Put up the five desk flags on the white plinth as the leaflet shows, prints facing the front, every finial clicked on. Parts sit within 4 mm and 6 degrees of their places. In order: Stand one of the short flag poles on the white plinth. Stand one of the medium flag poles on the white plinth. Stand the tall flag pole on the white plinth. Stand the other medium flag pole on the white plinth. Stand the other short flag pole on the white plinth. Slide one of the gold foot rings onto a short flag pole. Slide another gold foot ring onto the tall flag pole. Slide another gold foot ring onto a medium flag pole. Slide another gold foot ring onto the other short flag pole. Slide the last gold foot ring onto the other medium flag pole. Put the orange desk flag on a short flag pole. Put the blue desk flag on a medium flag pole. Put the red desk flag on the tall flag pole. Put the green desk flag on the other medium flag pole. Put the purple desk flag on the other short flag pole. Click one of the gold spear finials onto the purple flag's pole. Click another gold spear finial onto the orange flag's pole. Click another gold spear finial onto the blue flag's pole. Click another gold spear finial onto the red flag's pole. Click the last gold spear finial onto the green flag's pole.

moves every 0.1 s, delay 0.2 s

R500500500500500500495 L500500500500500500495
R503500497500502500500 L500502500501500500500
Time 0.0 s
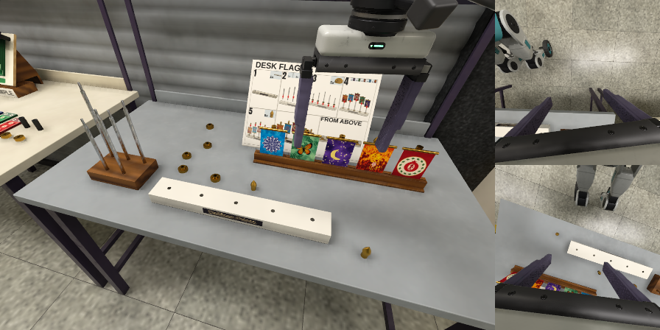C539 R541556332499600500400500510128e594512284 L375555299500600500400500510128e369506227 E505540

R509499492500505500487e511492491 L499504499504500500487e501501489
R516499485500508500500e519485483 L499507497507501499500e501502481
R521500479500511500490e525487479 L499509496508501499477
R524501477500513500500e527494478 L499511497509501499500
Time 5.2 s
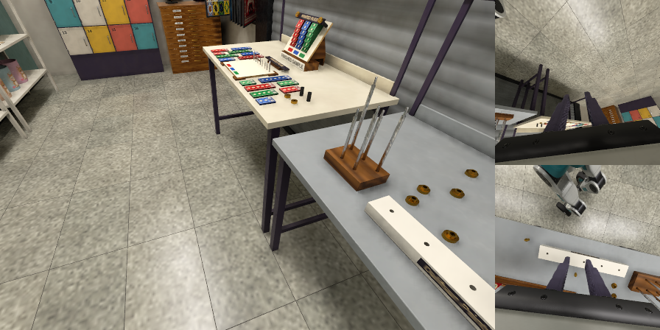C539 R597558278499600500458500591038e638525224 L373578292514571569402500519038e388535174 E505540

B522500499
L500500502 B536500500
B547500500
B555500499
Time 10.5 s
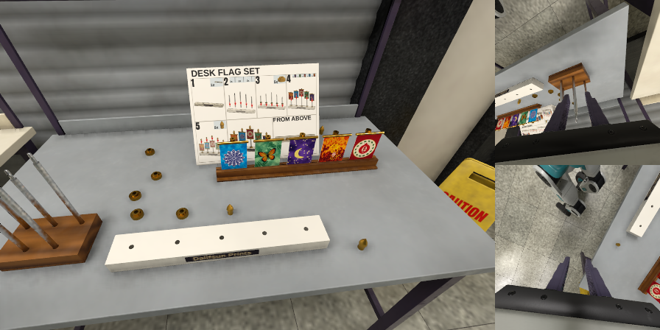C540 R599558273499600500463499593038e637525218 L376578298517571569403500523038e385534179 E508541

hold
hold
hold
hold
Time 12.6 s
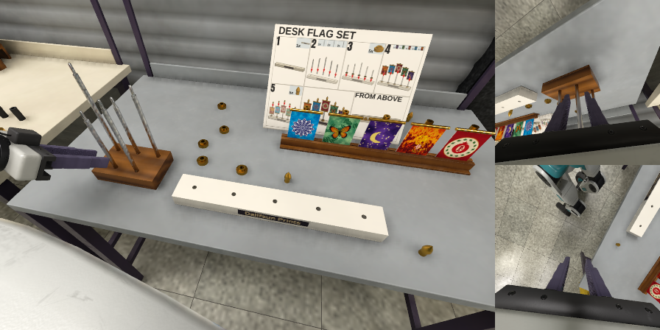C547 R608556244499600501492499600038e628522180 L415600348538571559415501553037e369532237 E525548

L502501503
hold
L500500500
hold
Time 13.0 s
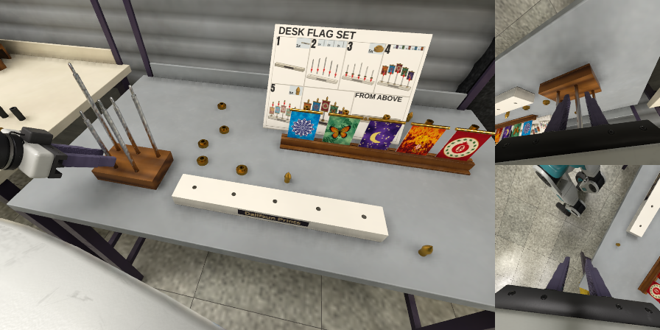C547 R608556244499600501492499600038e628522180 L416601351538571559415500553037e368532242 E525548

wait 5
L502501504500500500497e499504503
L504502508500500500493
L507504511
L508505513500500500492
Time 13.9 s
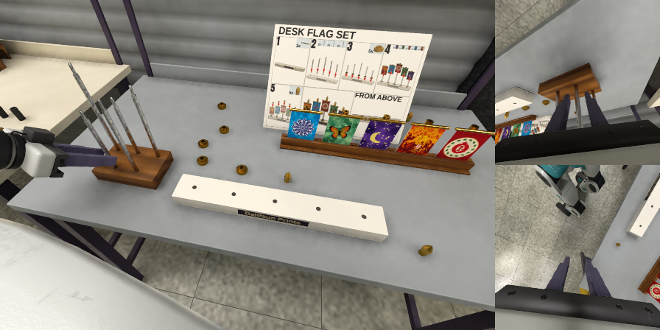C547 R608556244499600501492499600038e628522180 L417601352538571560415500553037e368532243 E525548

L506503510
L503502506
L500500503
L500500501
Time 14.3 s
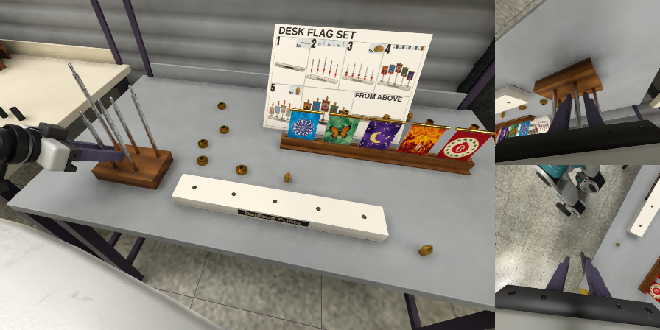C547 R608556244499600501492499600038e628522180 L419603356538571559416500554029e367533249 E525548

hold
hold
hold
L500500500500500500471
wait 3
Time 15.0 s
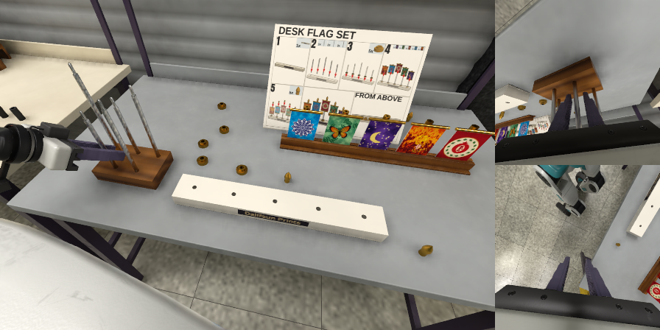C547 R608556244499600501492499600038e628522180 L419603357538571559415500553029e367533250 E525548

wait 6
L499500501
hold
L498500500501500500500
hold
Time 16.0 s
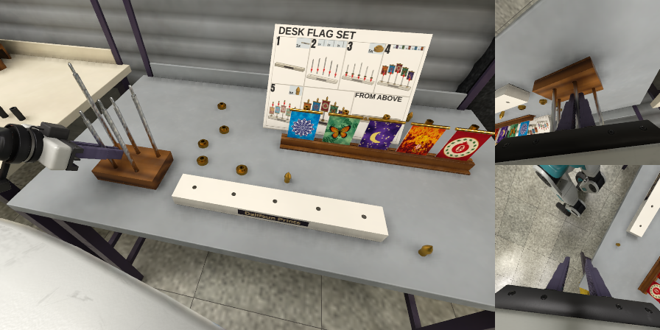C547 R608556244499600501492499600038e628522180 L420603357538571559416501553009e367533250 E525548

hold
L499494500
L499487499
L500483499
